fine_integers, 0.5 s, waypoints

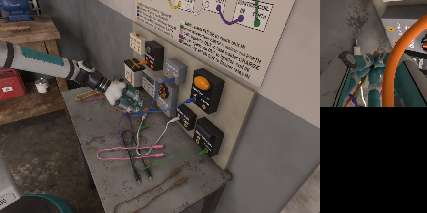R 645 -195 57, 56 -61 -56, -44 -79 43, 9, tips 0 -12 147, 11 -3 146, 8 10 147, -7 11 147, -12 -5 147. Base. Camera 216 -711 553, 59 55 -59, 71 -70 5
64461,-19493,5703,23184,-3321,9652,944,0,-1247,14713,1101,-339,14618,774,1028,14701,-653,1103,14688,-1204,-523,14675,0,0,0

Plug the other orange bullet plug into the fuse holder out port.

65029,-20623,5303,23363,-3498,9773,663,0,-1130,14704,1124,-325,14613,675,908,14691,-683,930,14667,-1068,-355,14649,-18,12,0
